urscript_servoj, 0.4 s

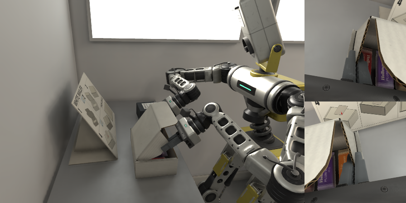R joints 77 34 -86 126 -154 96 89, 479 -92 123, 80 -4 -60, -5 -100 0, 2. L joints 63 42 -70 128 -157 89 73, 490 122 122, 80 -4 -60, -5 -100 0, 2. Torso joints 415. Base. Camera 677 694 551, -21 -90 -39, -98 22 3
servoj([1.3461, 0.5930, -1.4982, 2.2045, -2.6798, 1.6703, 1.5615]) # right
rq_move(250) # right
servoj([1.0987, 0.7254, -1.2233, 2.2369, -2.7339, 1.5543, 1.2709]) # left
rq_move(250) # left
set_torso([0.415])
set_base([0.000, 0.000, 0.0000])

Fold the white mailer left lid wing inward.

servoj([1.3336, 0.5951, -1.5286, 2.2210, -2.7426, 1.6713, 1.5730]) # right
rq_move(255) # right
servoj([1.0760, 0.7387, -1.2462, 2.2559, -2.8003, 1.5348, 1.2810]) # left
rq_move(255) # left
